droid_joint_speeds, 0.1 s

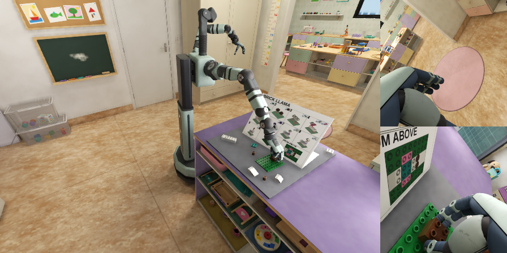R joints 132 71 -46 61 -4 -4 6, 208 -805 38, 1 0 -100, 18 -98 0, 26, tips 12 19 104, 19 57 105, 4 57 105, -9 36 47. L joints 158 38 40 102 56 -17 -32, 524 256 379, 0 0 -100, -100 0 0, 81, tips 13 10 103, 18 -89 104, 3 -89 105, -11 -90 102. Torso joints 747. Base. Camera -443 -1400 752, 22 81 -55, 96 -28 -3

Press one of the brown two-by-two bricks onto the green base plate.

[-0.09, 0.09, 0.16, -0.07, 0.02, 0.00, -0.07, 0.86, 0.000, 0.000, 0.000, 0.000, 0.000, 0.000, 0.000, 0.000, 0.000, 0.000, 0.000, 0.000, 0.00, -0.01, 0.00, 0.00, 0.00, 0.00, 0.00, 0.00, 0.000, 0.000, 0.000, 0.000, 0.000, 0.000, 0.000, 0.000, 0.000, 0.000, 0.000, 0.000, 0.000, 0.000, 0.000, 0.00]
